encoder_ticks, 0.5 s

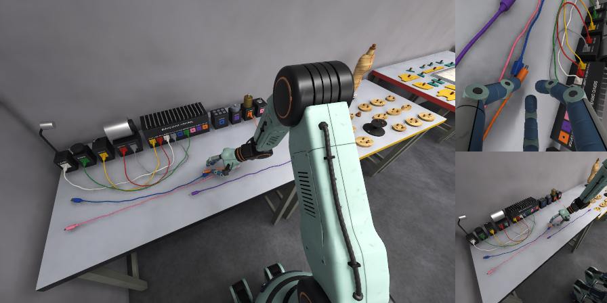R joints 12 36 113 -88 -49 71, 517 73 54, 41 67 -62, 81 4 58, 21, tips 0 -25 147, 13 8 147, -14 7 147. Torso joints 255. Base. Camera 47 181 681, 62 -24 -75, -37 -93 0
2184,2461,3336,1045,1487,2852,21,0,-25,147,13,8,147,-14,7,147,255,0,0,2048

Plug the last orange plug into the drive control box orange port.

2230,2589,3147,845,1272,3000,21,0,-26,146,13,8,146,-13,7,147,255,0,0,2048
